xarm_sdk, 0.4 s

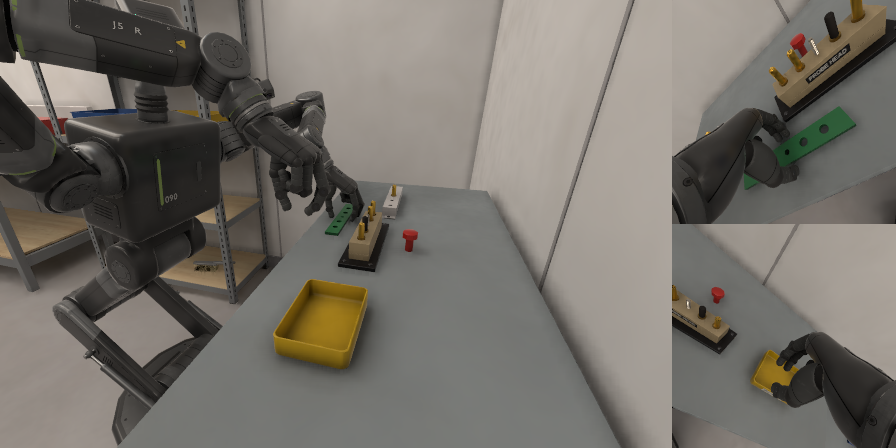R 496 -131 177, 0 0 -100, 99 11 0, 26, tips 15 26 124, 24 68 125, 7 67 125, -10 40 66, -21 40 60. L 440 227 16, -1 3 -100, -100 -10 1, 46, tips 15 -16 125, 24 -78 126, 6 -78 126, -10 -40 66, -21 -39 60. Base. Camera 726 -554 351, -33 85 -40, 93 36 0
right.set_servo_cartesian([495.7, -131.1, 176.8, -179.8, 0.2, 96.2])
right.set_gripper_position(230)
right.move_thumb(15.1, 26.2, 124.4)
right.move_index(23.8, 67.7, 125.5)
right.move_middle(6.6, 66.8, 125.4)
right.move_ring(-9.7, 39.9, 65.6)
right.move_little(-21.0, 39.5, 59.5)
left.set_servo_cartesian([440.0, 226.5, 15.6, 179.6, 1.8, -84.4])
left.set_gripper_position(411)
left.move_thumb(14.8, -16.2, 124.7)
left.move_index(23.8, -77.6, 125.7)
left.move_middle(6.2, -77.6, 125.8)
left.move_ring(-9.7, -40.2, 65.7)
left.move_little(-21.5, -39.3, 59.5)
base.move(0.0, 0.0, 0.0)

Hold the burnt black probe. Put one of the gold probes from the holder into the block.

right.set_servo_cartesian([495.6, -131.2, 176.7, -179.7, 0.2, 96.2])
right.move_thumb(15.1, 26.3, 124.4)
right.move_index(23.8, 67.4, 125.1)
right.move_middle(6.5, 66.1, 124.9)
right.move_ring(-9.8, 40.0, 65.7)
right.move_little(-20.6, 39.0, 59.5)
left.set_servo_cartesian([439.8, 226.8, 38.8, 179.6, 1.8, -84.4])
left.set_gripper_position(347)
left.move_thumb(14.8, -20.6, 124.7)
left.move_index(23.8, -72.6, 125.7)
left.move_middle(6.3, -72.6, 125.8)
left.move_ring(-9.8, -40.3, 65.4)
left.move_little(-20.9, -39.5, 58.6)
